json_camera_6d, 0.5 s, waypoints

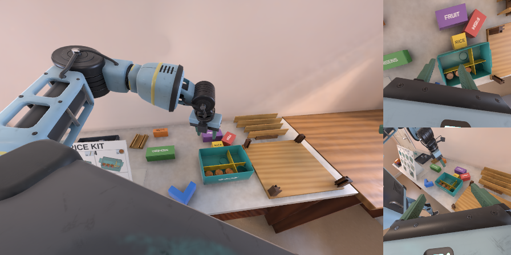R 411 37 254, -70 2 72, 59 -55 59, 110. L 64 29 549, 14 58 80, 93 21 -31, 56. Base. Camera 1445, 0 -73 -68
{"right": {"position": [0.411, 0.037, 0.254], "rotation": [-0.406, -0.833, -0.375, 0.592, -0.553, 0.586], "gripper": 0.110}, "left": {"position": [0.064, 0.029, 0.549], "rotation": [0.346, -0.787, 0.511, 0.928, 0.208, -0.309], "gripper": 0.056}, "base": [0.000, 0.000, 0.000]}

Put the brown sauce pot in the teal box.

{"right": {"position": [0.411, 0.037, 0.255], "rotation": [-0.406, -0.833, -0.374, 0.592, -0.552, 0.586], "gripper": 0.110}, "left": {"position": [-0.073, -0.031, 0.564], "rotation": [0.327, -0.907, 0.265, 0.932, 0.263, -0.248], "gripper": 0.056}, "base": [0.000, 0.000, 0.000]}
